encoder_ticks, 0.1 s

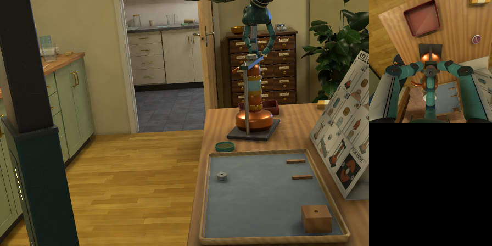R joints 12 66 31 40 -108 80, 650 -53 259, 0 0 -100, 12 -99 0, 34, tips 0 -26 152, 22 13 152, -22 13 152. Torso joints 843. Base. Camera -284 -1184 484, 46 83 -30, 86 -50 -9
2186,2803,2398,2501,825,2954,34,0,-26,152,22,13,152,-22,13,152,843,0,0,2048

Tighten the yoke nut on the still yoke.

2186,2814,2372,2496,826,2931,34,0,-25,152,22,12,152,-21,12,152,843,0,0,2048
